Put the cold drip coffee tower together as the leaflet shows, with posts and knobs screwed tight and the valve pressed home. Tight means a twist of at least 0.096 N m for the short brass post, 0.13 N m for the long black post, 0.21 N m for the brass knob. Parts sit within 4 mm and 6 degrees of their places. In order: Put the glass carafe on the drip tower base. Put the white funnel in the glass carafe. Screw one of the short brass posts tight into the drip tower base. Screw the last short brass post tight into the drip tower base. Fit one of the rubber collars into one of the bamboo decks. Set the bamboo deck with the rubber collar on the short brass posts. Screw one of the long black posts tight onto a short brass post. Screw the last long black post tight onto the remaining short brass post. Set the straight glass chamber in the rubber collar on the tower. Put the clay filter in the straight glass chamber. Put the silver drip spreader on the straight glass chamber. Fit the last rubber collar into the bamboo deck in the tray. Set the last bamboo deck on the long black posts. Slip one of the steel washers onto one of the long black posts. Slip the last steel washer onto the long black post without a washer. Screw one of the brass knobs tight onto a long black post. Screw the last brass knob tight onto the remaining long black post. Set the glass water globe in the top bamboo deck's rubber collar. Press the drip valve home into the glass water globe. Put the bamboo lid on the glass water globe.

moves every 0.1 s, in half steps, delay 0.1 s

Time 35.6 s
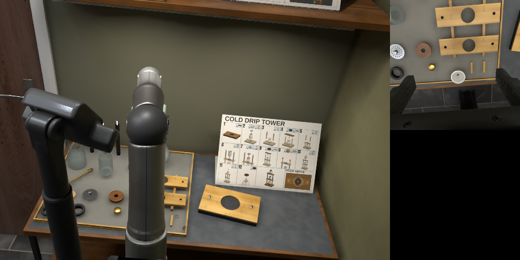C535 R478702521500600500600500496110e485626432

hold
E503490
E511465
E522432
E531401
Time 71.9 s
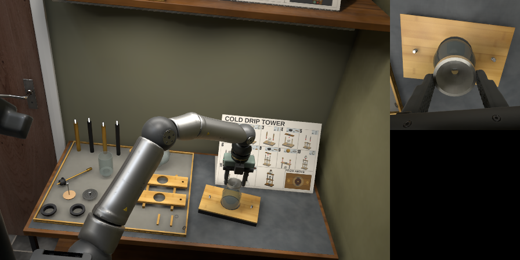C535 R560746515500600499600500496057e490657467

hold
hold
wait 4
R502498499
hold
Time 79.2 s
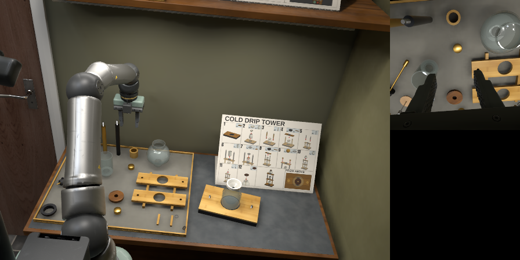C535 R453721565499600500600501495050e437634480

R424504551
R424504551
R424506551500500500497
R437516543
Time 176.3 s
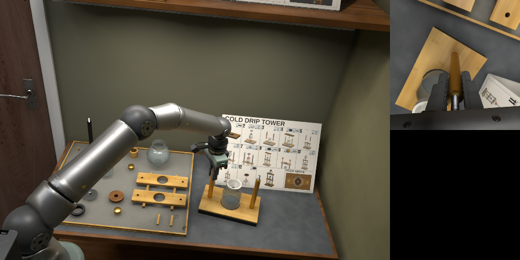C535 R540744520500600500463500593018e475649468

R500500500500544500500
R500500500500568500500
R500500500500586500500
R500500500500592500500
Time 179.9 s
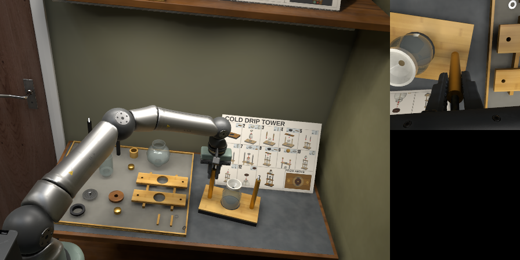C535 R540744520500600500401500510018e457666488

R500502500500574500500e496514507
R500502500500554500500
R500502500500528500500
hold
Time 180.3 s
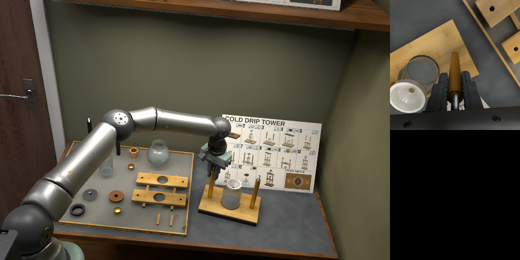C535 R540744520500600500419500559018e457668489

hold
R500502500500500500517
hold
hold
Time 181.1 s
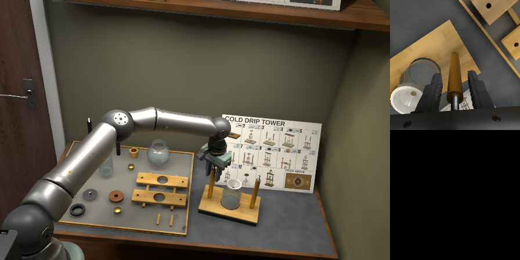C535 R540745520500600500423500564035e457668489

R500500500500430500500
R500500500500410500500e505492495
R502500499500402500500
R500500500500400500500
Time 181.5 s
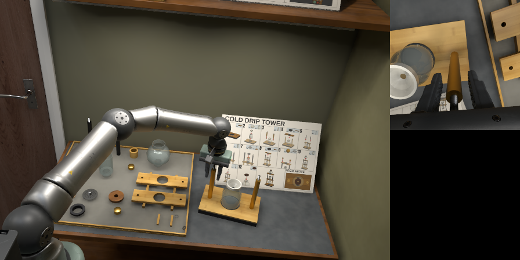C535 R540744520500600500402500519035e457666488

R502498499500398500500
R500500500500398500500e507490494
R500500500500400500500
R500500500500400500500
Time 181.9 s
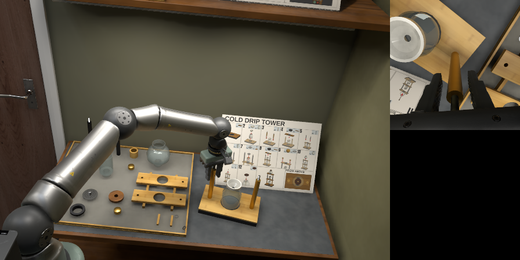C535 R540745520500600500416500445035e459663486

R502498499500398500500
R500500500500398500500e508490492
R498500501500400500500
R500500500500400500500
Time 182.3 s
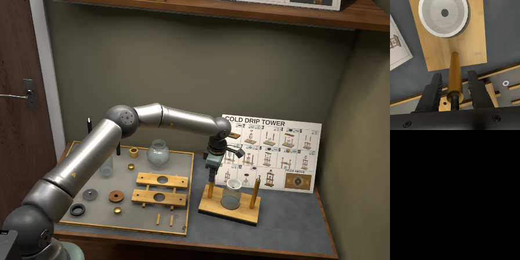C535 R540744520500600500479500402035e461660484

R502500499500400500500
R500500500500400500500
R498498501500400500500e508488492
R498500501500398500500
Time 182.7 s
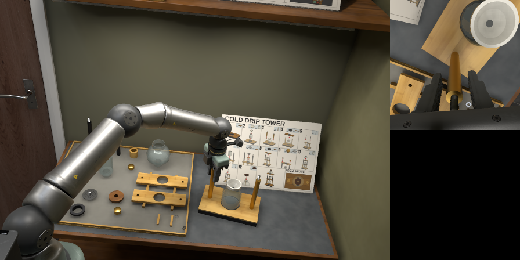C535 R540744520500600500552500415035e463657481

R500500500500398500500
R502500499500400500500
R500500500500400500500
R500500500500400500500e508490490
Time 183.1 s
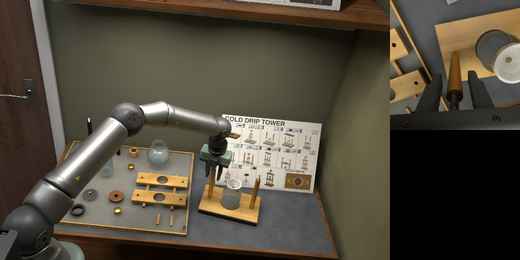C535 R540744520500600500597500476035e466654478

R500498500500400500500
R500500500500400500500
R500500500500398500500
R500500500502398499500
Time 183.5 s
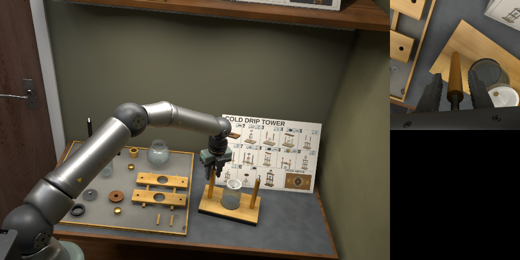C535 R540744520500600500586501550035e469652475

R500500500502400499500
R502500499499400498500e511496487
R500500500499400498500
R498500501500404500500
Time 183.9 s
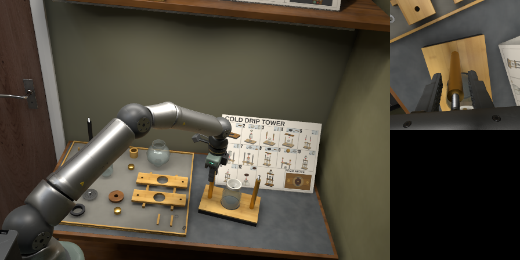C535 R540744520501600500526500596035e472650472

R500498500501420502500
R500500500500442500500
R500500500500470500500
hold
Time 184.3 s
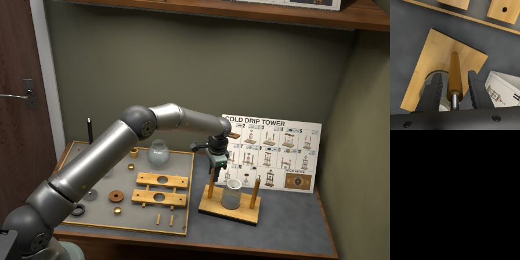C535 R540744520500600500471500596035e475650468

hold
hold
R500500500500500500465
hold
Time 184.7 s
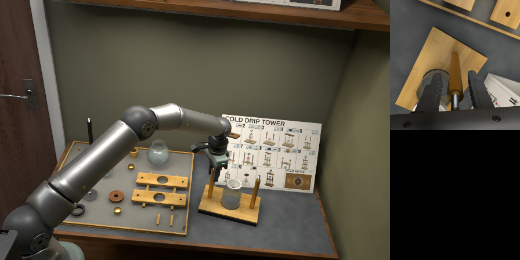C535 R540744520500600500463500593035e475650468

hold
hold
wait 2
R500500500500520500500
R500502500500544500500
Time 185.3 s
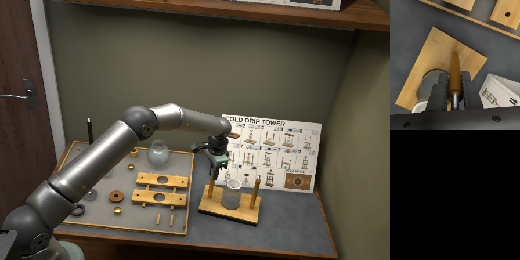C535 R540744520500600500465500594017e475650468

R500502500500568500500e484504517
R500502500500586500500
R500502500500592500500
R500502500500594500500
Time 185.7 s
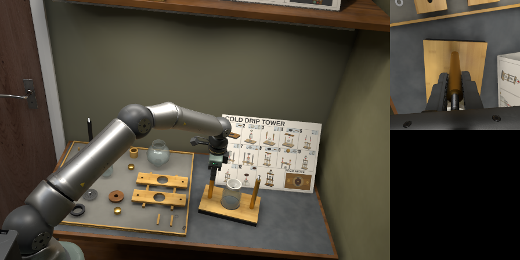C535 R540744520500600500511500599017e472650471

R500502500500594500500
R500502500500594500500
R500502500500594500500
R500502500500596500500e482512519
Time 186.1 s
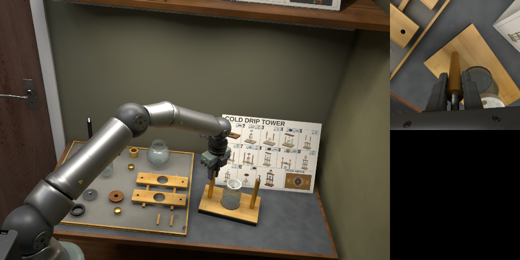C535 R540744520500600500580500561017e470651474

R500502500500596500500
R500502500500594500500
R500502500500594500500
R500502500500594500500
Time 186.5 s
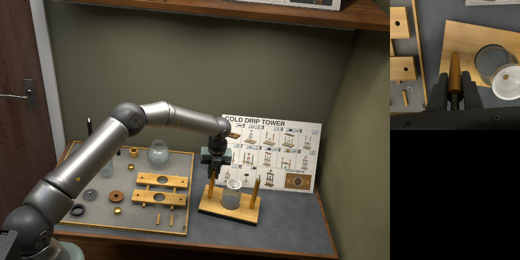C535 R540744520500600500600500493017e466654478

R500502500500594500500
R500502500500590500500e488516516
R500502500500574500500
R500502500500554500500
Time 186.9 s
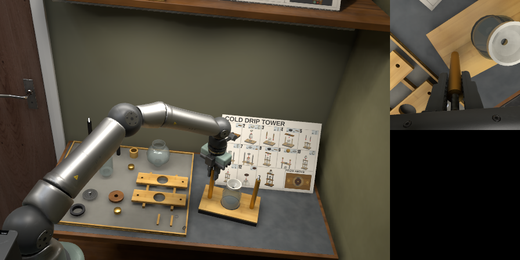C535 R540744520500600500572500431017e464656480

R500502500500530500500
hold
hold
R500502500500518500500
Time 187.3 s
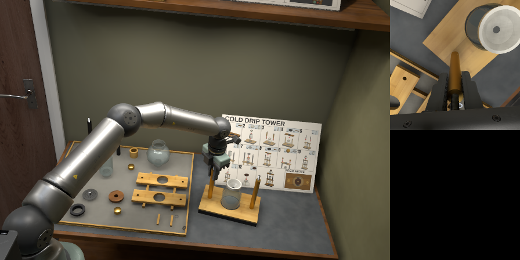C535 R540744520500600500558500418017e463657481

R500502500500542500500
R500502500500568500500
R500502500501586502500
R500502500501592502500
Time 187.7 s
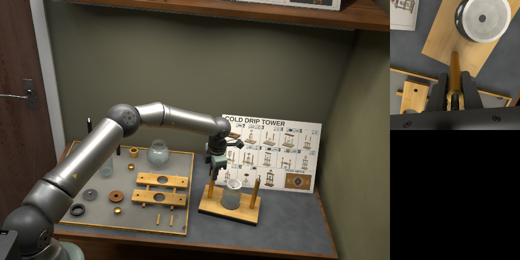C535 R540744520500600500522500403017e462658482

R500502500500594500500e489516513
R500502500500594500500
R500502500500596500500
R500502500500596500500
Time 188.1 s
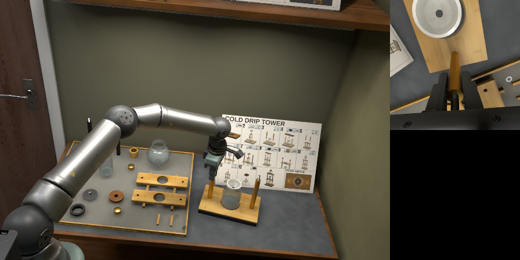C535 R540744520500600500453500412017e460661485

R500502500500596500500e492516510
R500502500500594500500
R500502500500594500500
R500502500500594500500
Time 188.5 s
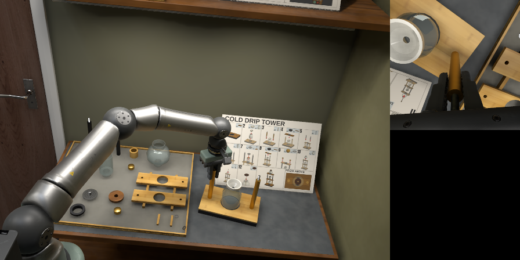C535 R540744520500600500406500465017e459664486

R500502500500594500500e492518510
R500502500500594500500
R500502500500592500500
R500502500500576500500
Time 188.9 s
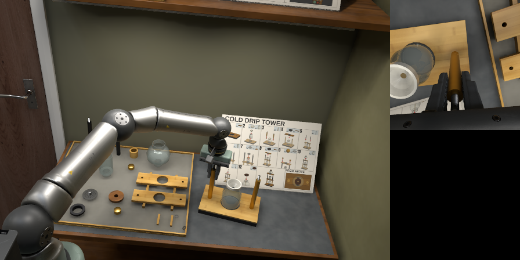C535 R540745520500600500407500536017e457667488

R500502500500554500500
R500502500500528500500
hold
hold
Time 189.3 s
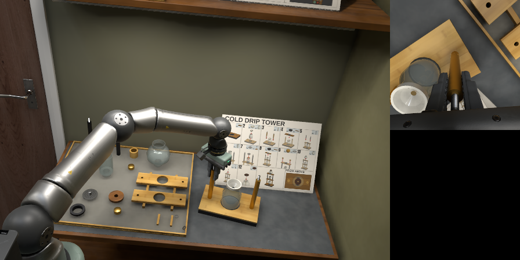C535 R540745520500600500424500565017e457668489

R500502500500500500517
hold
hold
hold
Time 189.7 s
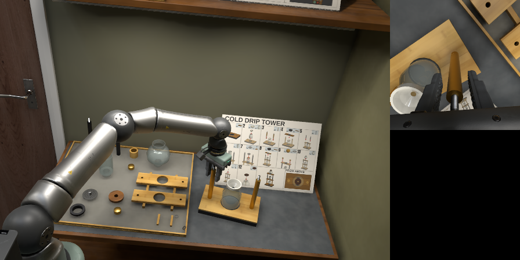C535 R540745520500600500424500565034e457668489

R500498500500494500500
R500500500500478500500
R500500500500456500500e500500500
R500500500500430500500
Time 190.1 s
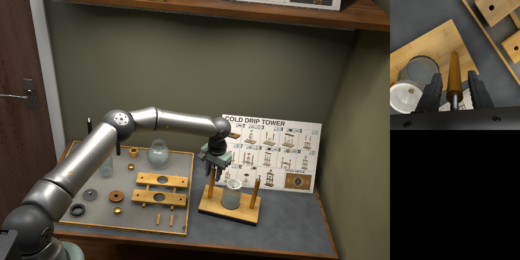C535 R540745520500600500417500556034e457668489

R500500500500408500500
R499498498500400500500
R499500498500400500500e505488495
R500500500500400500500
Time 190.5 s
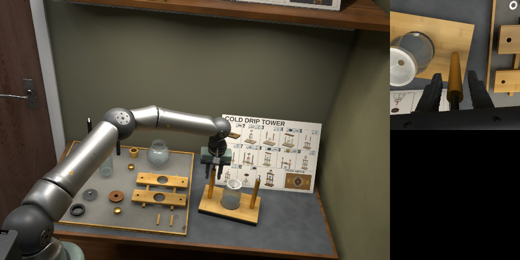C535 R540745520500600500400500490034e458665487

R501500502500400500500
R500498500500398500500
R500500500500398500500e508490492
R502500499500400500500
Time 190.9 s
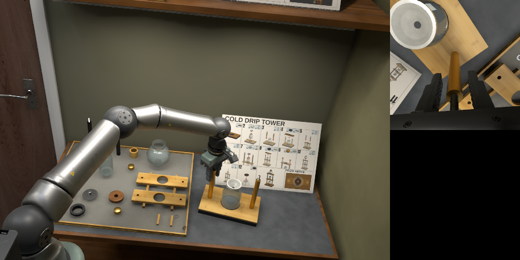C535 R540745520500600500428500430034e459662486

R500500500500400500500
R500500500500400500500
R500500500500400500500e508490492
R500500500500398500500
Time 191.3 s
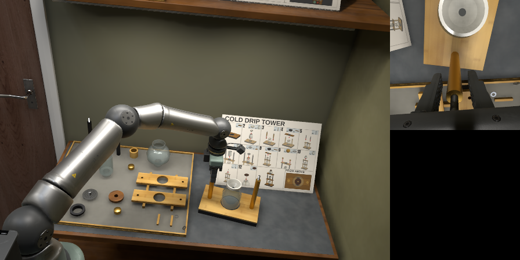C535 R540745520500600500507500400034e461659483

R498500501500398500500
R500500500500400500500
R500500500500400500500
R500500500500400500500e510490491
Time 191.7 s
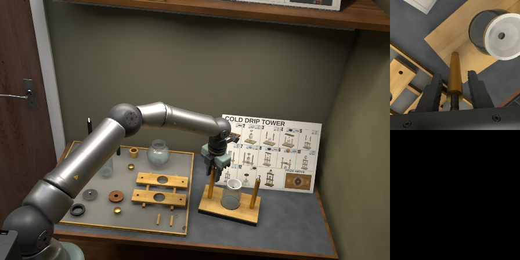C535 R540745521500600500575500434034e464657481

R502498499500400500500
R500500500500398500500
R500500500500400500500
R498500501499400498500
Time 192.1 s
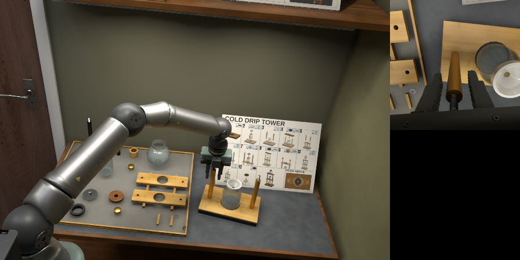C535 R540745520499600500600501505034e467654478

R500500500499400498500
R500500500500398500500e511494487
R502500499500400500500
R500500500500400500500
